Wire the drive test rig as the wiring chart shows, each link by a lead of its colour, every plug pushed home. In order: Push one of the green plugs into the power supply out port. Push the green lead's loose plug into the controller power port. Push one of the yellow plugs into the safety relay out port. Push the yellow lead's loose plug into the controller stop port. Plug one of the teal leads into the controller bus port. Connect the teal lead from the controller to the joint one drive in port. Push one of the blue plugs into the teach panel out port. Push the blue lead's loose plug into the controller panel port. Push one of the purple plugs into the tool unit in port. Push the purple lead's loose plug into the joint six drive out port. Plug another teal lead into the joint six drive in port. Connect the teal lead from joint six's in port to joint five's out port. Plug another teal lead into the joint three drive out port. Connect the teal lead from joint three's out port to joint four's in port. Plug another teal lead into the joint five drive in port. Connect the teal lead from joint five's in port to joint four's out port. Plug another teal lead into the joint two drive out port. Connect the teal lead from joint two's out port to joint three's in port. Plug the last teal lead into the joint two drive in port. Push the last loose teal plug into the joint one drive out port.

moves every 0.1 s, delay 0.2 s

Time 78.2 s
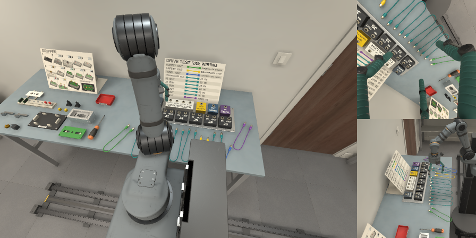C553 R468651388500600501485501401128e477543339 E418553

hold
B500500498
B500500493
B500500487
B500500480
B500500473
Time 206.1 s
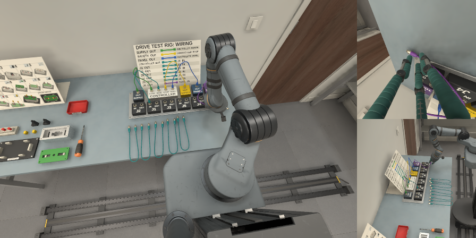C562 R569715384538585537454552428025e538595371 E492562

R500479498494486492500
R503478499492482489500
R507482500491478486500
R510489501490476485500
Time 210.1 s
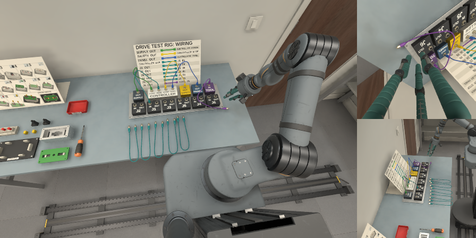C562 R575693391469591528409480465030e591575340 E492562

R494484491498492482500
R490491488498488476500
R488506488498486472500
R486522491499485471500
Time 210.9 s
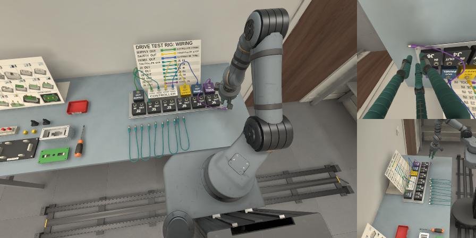C562 R569697384520595526429532438025e560566354 E492562

R501529501503491486500
R502521501502494490500
R501515502501496494500
R501510501501497497500
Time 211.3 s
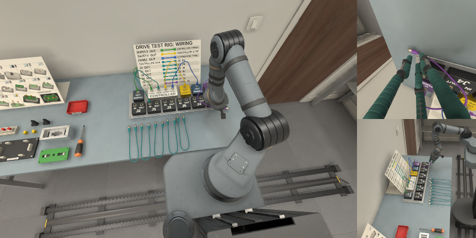C562 R569712384538586534450550430025e540587363 E492562

hold
hold
R500500500
hold
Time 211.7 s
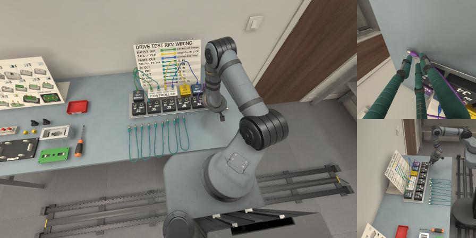C562 R569715385540584537454553429025e537594364 E492562

hold
hold
R499493499498497498509
R499485498496493495500
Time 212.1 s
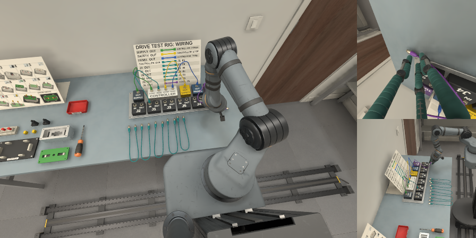C562 R569715385540584537454553429025e537594364 E492562

R501482497494489492500
R504483497492486490500
R507486499490483488500
R509491500488481487500
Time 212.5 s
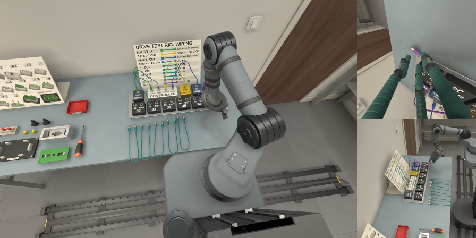C562 R569709384543583536469551420034e535590364 E492562

R509498501488482487500
R508504502490484489500
R507508502493488491500
R505510502495492494500
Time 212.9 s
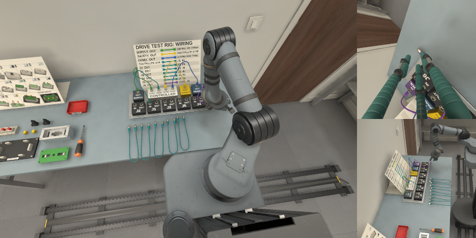C562 R573706384548581535498540409034e534588367 E492562

R503509502497495496500
R501507502498497498500
hold
R500501500
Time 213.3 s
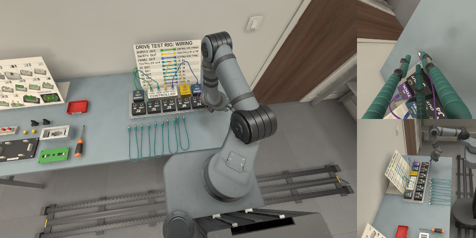C562 R575710385551579535516531406034e534593370 E492562

hold
hold
R506505504
R512510507
R513512507
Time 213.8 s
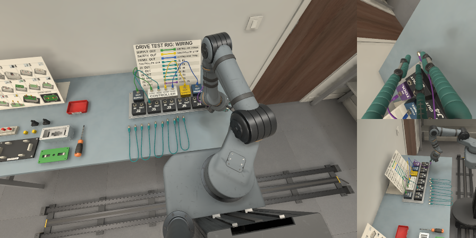C562 R575711385551579535516531406034e534594370 E492562

R511511507
R507510506
R504510503
R502508501
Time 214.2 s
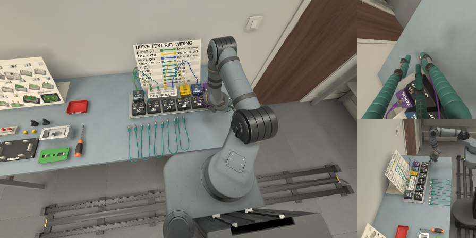C562 R580716388551579534516531406034e540599372 E492562

R500506500
R500504498
R500502495500501500500
R500501492501505499500
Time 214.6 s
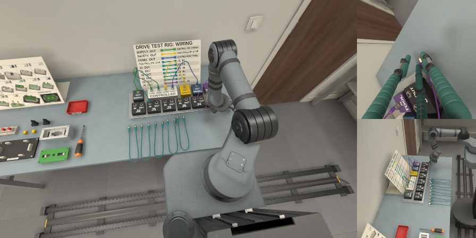C562 R581719389551579535516531406034e542602373 E492562

R499502490502510497500
R497501490502516495500
R496500490501520494500
R496500489501521494500
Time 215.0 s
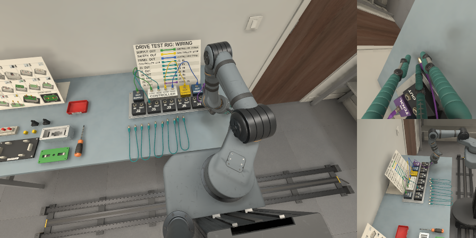C562 R581720385557577530507532406034e538605373 E492562

R496500490502519494500
R497500493501512496500
hold
hold
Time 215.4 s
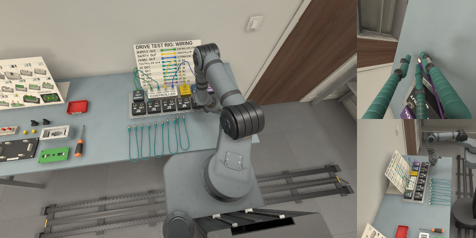C562 R580720381569571513482535408034e528608376 E492562

hold
hold
hold
R494498501506510503496
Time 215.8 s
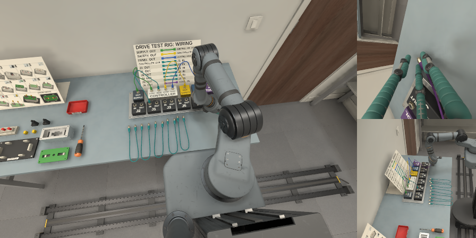C562 R579720381570570512481535408034e527609376 E492562

R488498502513521505500
R490501503514525505500
R495504501513523505470
R499505501508514504500
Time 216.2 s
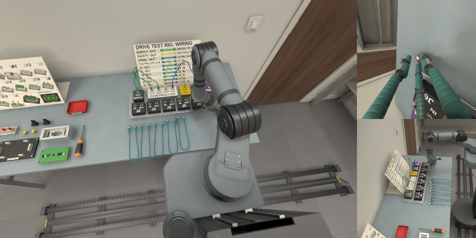C562 R577719381569572508466542416030e526607376 E492562

R500504501
hold
R499502501
hold
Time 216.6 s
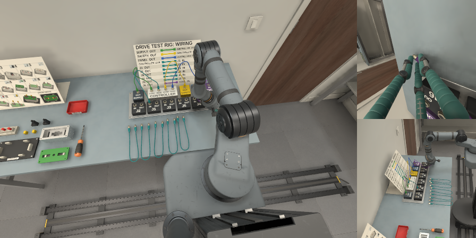C562 R576721381566575502446549432018e528606377 E492562

hold
R498492500501500504500
R497481499502501508500
R498472499503503513500e526452490
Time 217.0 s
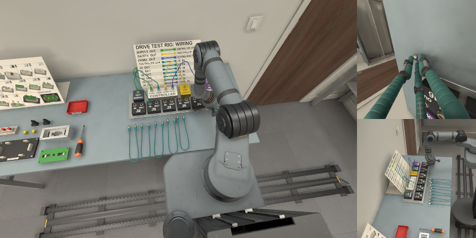C562 R576721381566575502446549432017e528606377 E492562

R498468501505504519500e540445482
R499467505506505525500
R498467509506505528500
R497467513507503530500
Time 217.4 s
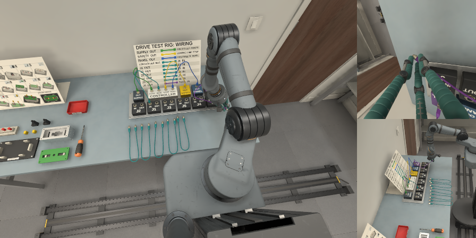C562 R574708382546589506432539438017e539587373 E492562

R496469515509502532500
R496475519510501533500
R495482523510500532500
R493495526510498531500
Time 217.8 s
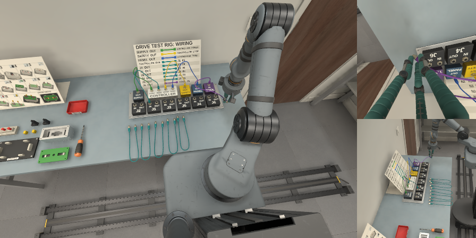C562 R573694388504599516418512445017e564566360 E492562

R492506529510497530500
R492515528510497526500
R491521524509498521500
R490522517507499515500
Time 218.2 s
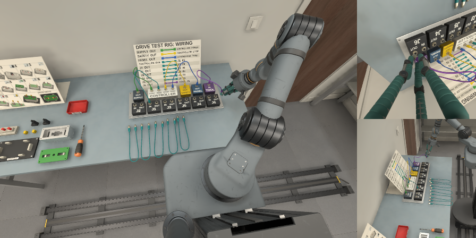C562 R569694399461588527421482442017e587572357 E492562

R491519511505499509500
R494513506503499505500
R497508503
R499504501501500501500
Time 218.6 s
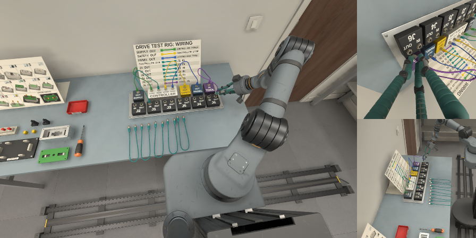C562 R565702405444576532427472438017e596591360 E492562

R499502500
hold
hold
hold
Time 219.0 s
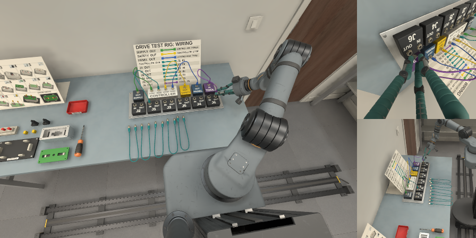C562 R564704405442574533428471437017e597594361 E492562

R502504500501500502500
R503508500502500504500
R503507500
R502505500
R500504500
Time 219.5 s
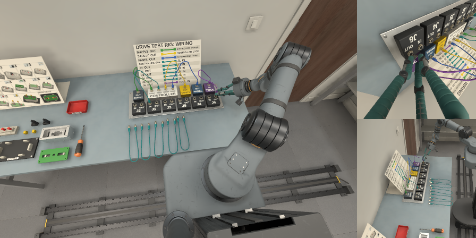C562 R565706405440572534429470437017e599598360 E492562

R499505500
R499507500
R499510499
R499513498498500500500
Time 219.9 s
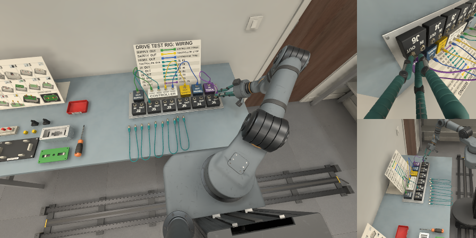C562 R565708405439572534429470437017e600600360 E492562

R499515498
R499512498
hold
R499506499499500497500
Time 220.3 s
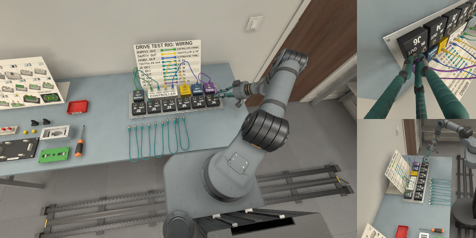C562 R565710406438570534429468437017e600603361 E492562

R500503500
R500502500
hold
R500502500
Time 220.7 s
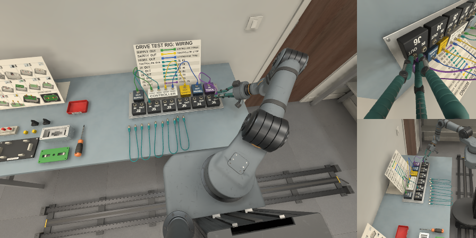C562 R565710405439571535428469437017e600602360 E492562

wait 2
R500501500
R501500501500500499511
hold
R500499501
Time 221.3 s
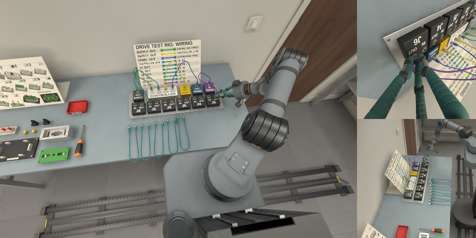C562 R565710405439571534428469437017e600602360 E492562

hold
R501499500500499500500
R505493495499497499500
R509485489497494497500
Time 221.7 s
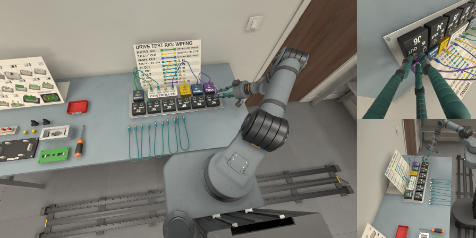C562 R565709405439572534428470437027e600601360 E492562

R507476482495488495500
R502469475493483492503
R494466469493477488500
R486465464495473486500
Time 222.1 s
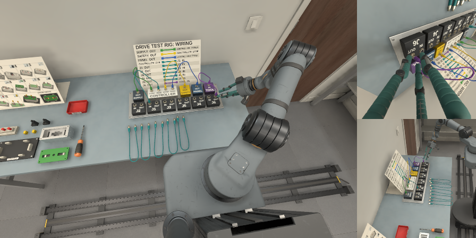C562 R568701400440577523435470430028e600594359 E492562

R481466463498471485500
R479467462501470483500
R475472465505471483500
R471477470509472483500
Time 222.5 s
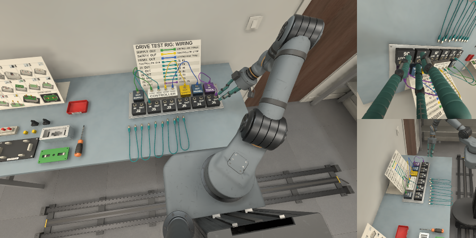C562 R564688386453588501457478412031e587572356 E492562

R465485477512473483500
R459491482514473483500
R455498487516474484500
R457504490516476485500
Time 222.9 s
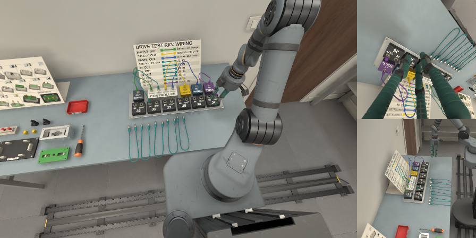C562 R549677373482598502499502400031e565553346 E492562

R467508491515479487500
R477510492513483490500
R481511491512485492500
R482515489512484492500
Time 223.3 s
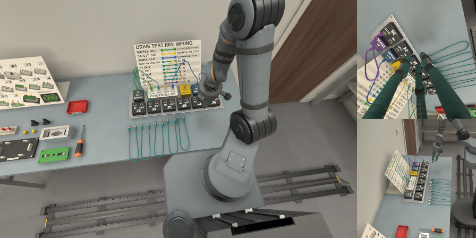C562 R532679369499597523535522409031e542548340 E492562

R479521487514481491500
R477525486516479490500
R477528484516478491500
R478530483516477491500e445558460
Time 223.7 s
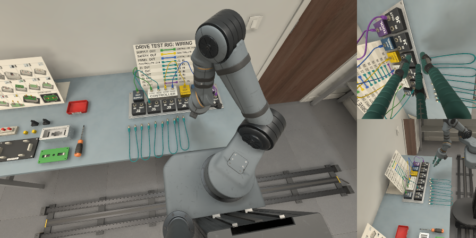C562 R524685365503592540556531424031e524558333 E492562

R480532485514478492500e458563458
R483532489512480493500
R487531496508484495500
R492529502505488497500
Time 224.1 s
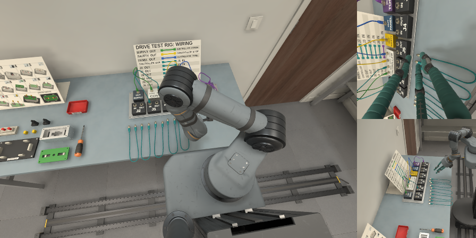C562 R514700357497578563584536459031e500583318 E492562

R496526505503492498500
R498521505502495499500
R499515504501497500500
R500510503500498500500
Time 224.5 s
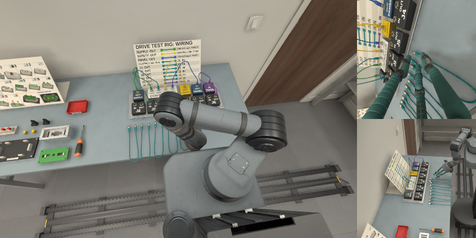C562 R511711357490573568590535475031e494603312 E492562

hold
R500501500
hold
hold
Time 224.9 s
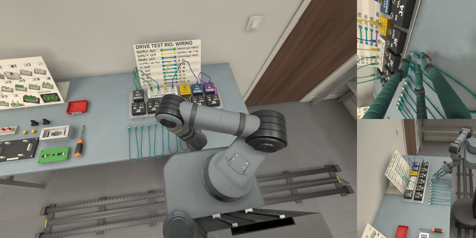C562 R511716359488572568591535479031e495609315 E492562

R497503506501500500500
R494507513501499500500
R495507516
R496505516501499500500
R498504512
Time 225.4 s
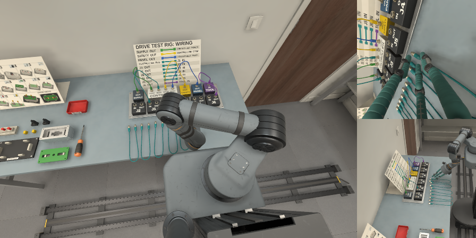C562 R509718362488571569592535480031e495610318 E492562

R499504507
R499505503
R499506501500500500469
R500505499
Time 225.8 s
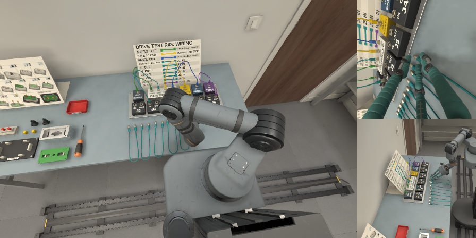C562 R508720367488571569592535481031e497612324 E492562

R501505499
R502505500
hold
hold
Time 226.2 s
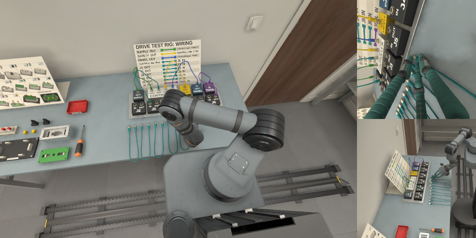C562 R507721367486571570591536481018e497614324 E492562

hold
R505493500497504502500
R506481498494507507500
R503471497491510512500
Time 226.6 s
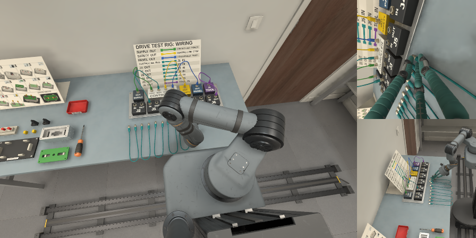C562 R508721367487571569591536480017e497614324 E492562

R503467498489513516500e530449517
R504466499487517520500
R504467500485519523500e548447517
R504468501483520523500e555448513
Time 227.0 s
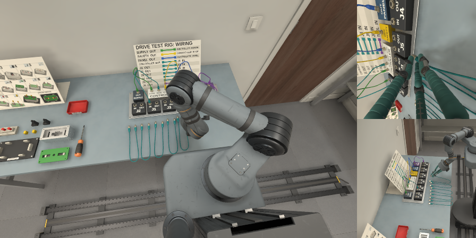C562 R509709366483577561577549459017e505598329 E492562

R503468500483520522500e558451502
R503468499483521522500e556458494
R503467499483522521500e550464490
R503466500483522520500e544466489
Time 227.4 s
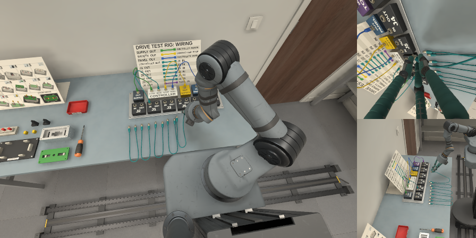C562 R510695365473583548541555427017e526576332 E492562

R502464501483523520500e538468490
R502464499483524519500e533471485
R501463498483525518500e529472481
R502460498484526517500e525473481
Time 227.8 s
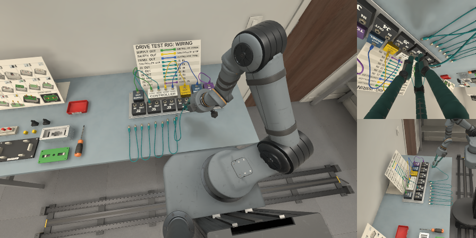C562 R511679365462584538497540408017e545560327 E492562

R503461499485526516500e522474481
R509464500487525515500e523477478
R519468500489523513500e526481477
R533474501491520511500e528487478
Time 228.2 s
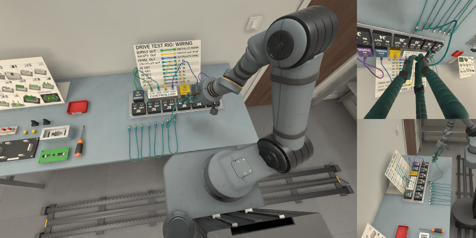C562 R513662365455583535454512412017e556548318 E492562

R545482503493517509500e530492480
R555489504495514507500e531496484
R560492505496512505500e529498489
R562492505496512505500
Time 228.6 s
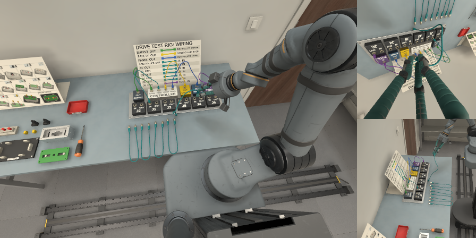C562 R529651366453580538431494428017e568542308 E492562

R561494505497512504500
R558496507498511504500
R552500508498511504500
R538511513498511504500
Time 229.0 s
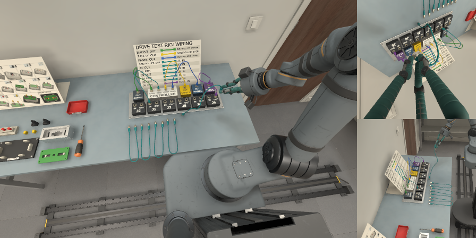C562 R557648367454579542420484442017e581541303 E492562

R522522519499512503500
R502534525499512503500
R488544528499511503500e502533539
R482551530500511503500
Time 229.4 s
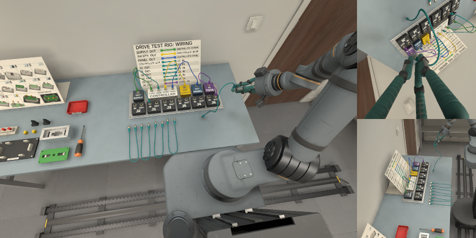C562 R571653373456577546414478454017e590546309 E492562

R480552529501511503500
R480552529501511503500
R479552529501511503500
R480548528501510503500
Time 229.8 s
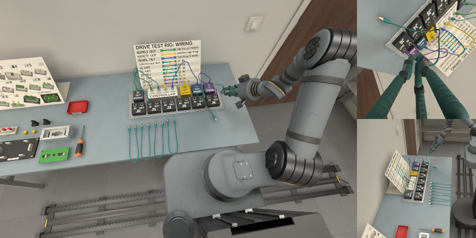C562 R563677387459574553409471471017e590563328 E492562

R482542525501509503500
R485534520501508502500
R489526514501507502500
R493517509501505501500
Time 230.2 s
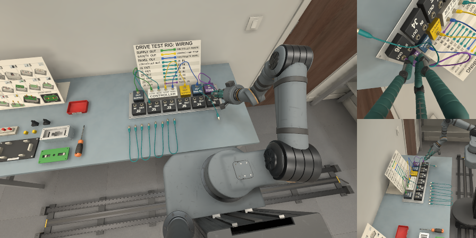C562 R555698399463572559407466484017e583584342 E492562

R495510505501503501500
R497504502
hold
hold
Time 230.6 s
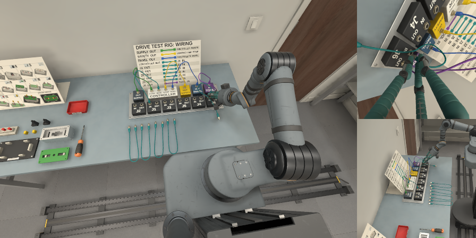C562 R553704402466570562407464490017e579593346 E492562

hold
hold
hold
hold
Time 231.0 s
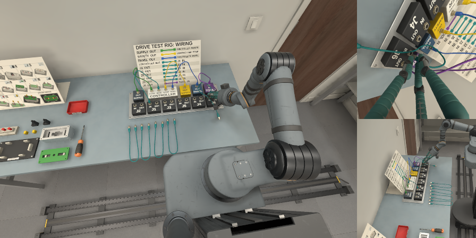C562 R553704402466570562407464490017e578594346 E492562

R499504501
R498507501
R499506501
R499504501
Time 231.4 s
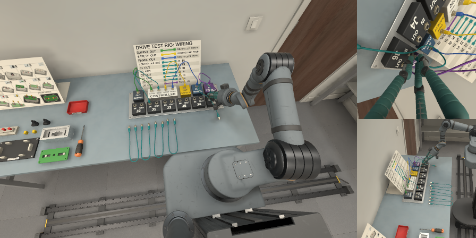C562 R552705402466570562407464490017e578594347 E492562

R500504500
R500505499
R500507499
R500510498498500500500
